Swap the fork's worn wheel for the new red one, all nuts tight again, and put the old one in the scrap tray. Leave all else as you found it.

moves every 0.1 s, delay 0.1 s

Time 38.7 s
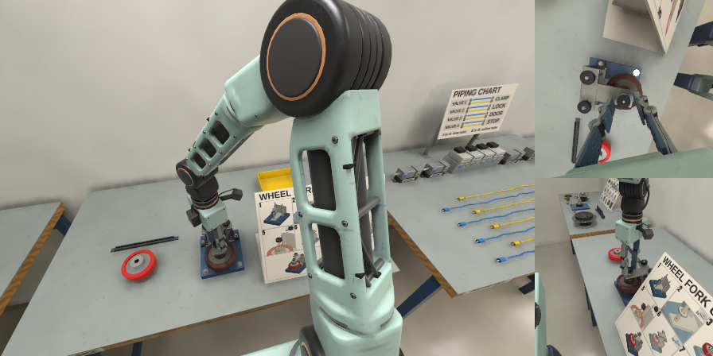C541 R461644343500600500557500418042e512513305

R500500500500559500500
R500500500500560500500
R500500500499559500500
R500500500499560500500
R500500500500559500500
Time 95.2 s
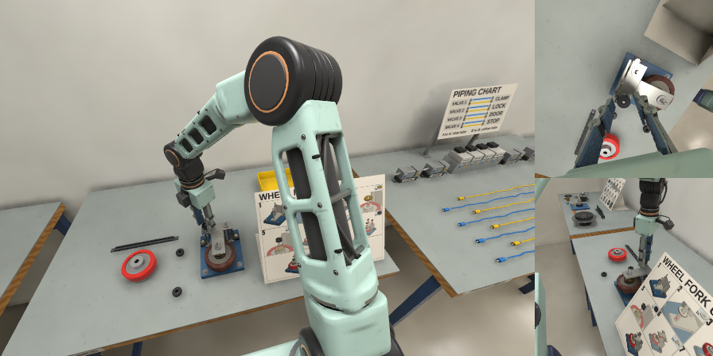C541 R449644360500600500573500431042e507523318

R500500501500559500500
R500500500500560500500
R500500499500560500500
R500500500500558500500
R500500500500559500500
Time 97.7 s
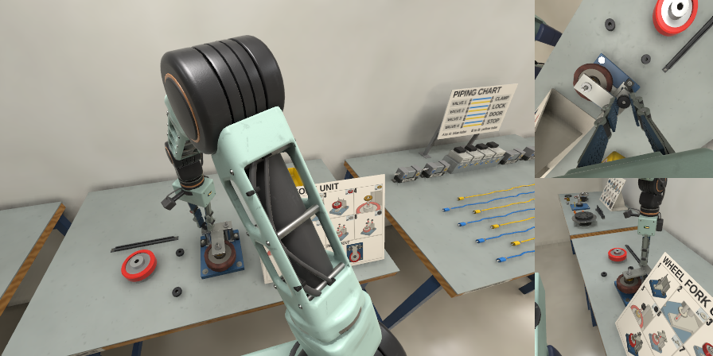C541 R449645360500600500403500526026e490520305

R500500501500441500500
R500500501500441500500
R500500500500441500500
R499500500500442500500
R499500500500442500500
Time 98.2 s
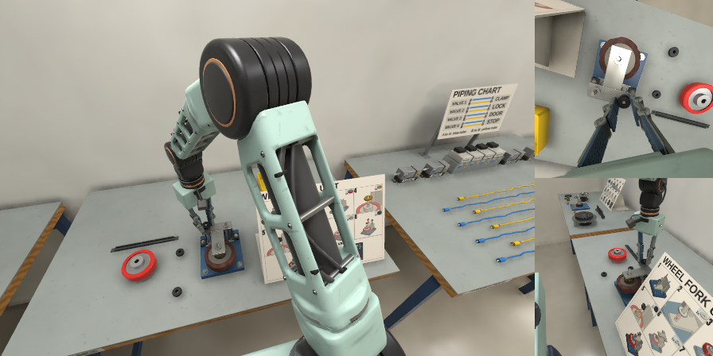C541 R449644360500600500436500423026e497520310

R499500500500441500500
R499500500500440500500
R499500500500441500500
R499500500500441501500
R499500499500441501500
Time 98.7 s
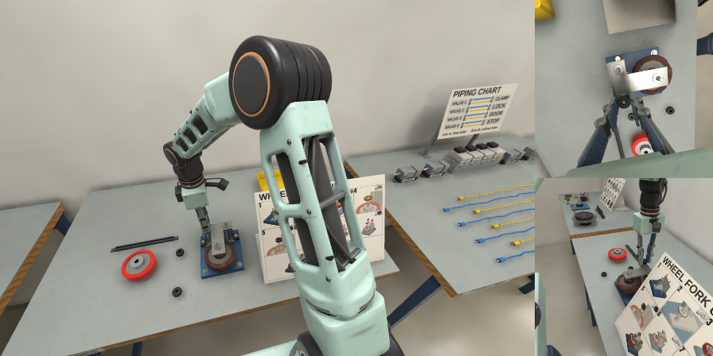C541 R449644361501600500541500409026e504522316

R499500499500441500500
R499500499500441500500
R500500499500441500500
R500500499499440500500
R500500499499445500500
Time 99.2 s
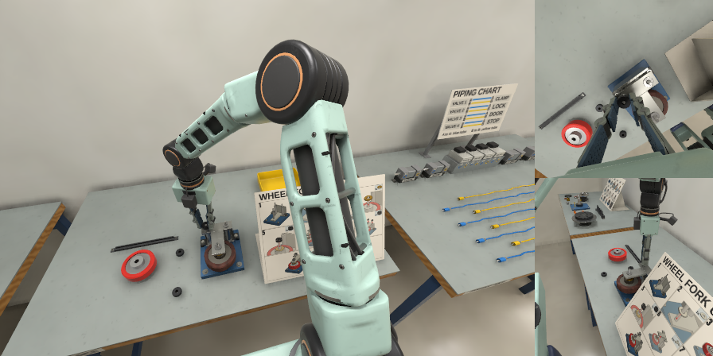C541 R449644360500600501600500497026e512525322

R500500499500467500500
R500500499500489500500
hold
hold
R500500499499525500516
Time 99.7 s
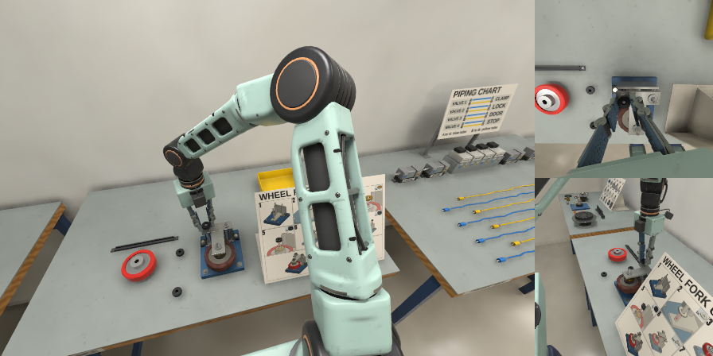C541 R449644360500600501588500548026e515528326

R500500499499550500500
R500500499500559500500
R500500500500559500500
R500500501500560500500
R500499501500559500500
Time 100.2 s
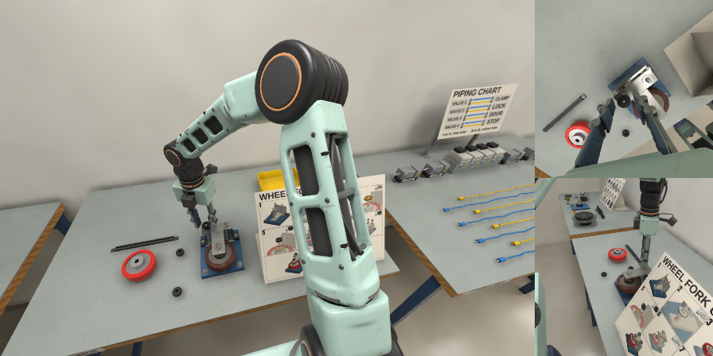C541 R449644360500600500595500469042e510524321

R500499500500559500500
R501500500500559499500
R500500500500559499500
R499500500500559500500
R500500500500560500500
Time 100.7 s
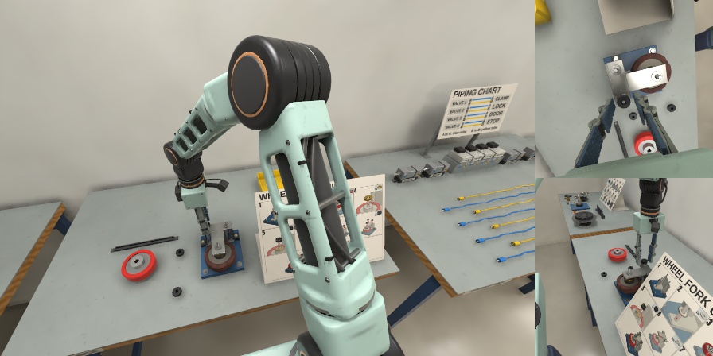C541 R449644360500600500514500401042e502521314

R501500500500559500500
R500499500500559500500
R500500500500559500500
R500500500500558500500
R500500500500560500500
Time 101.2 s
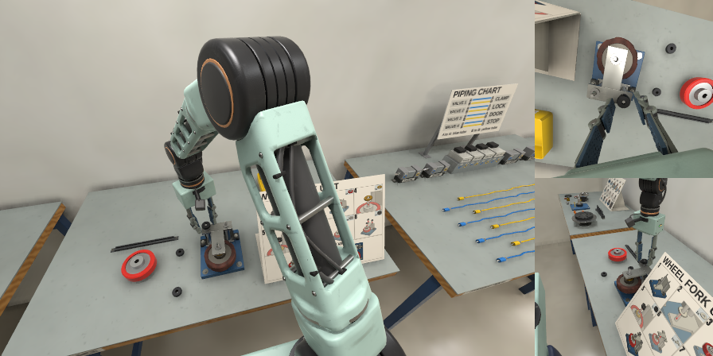C541 R449644361500600500417500444042e495520309

R500500500500560500500
R500500500500558500500
R500501500500559500500
R500501500500559500500
R500500500500559500500
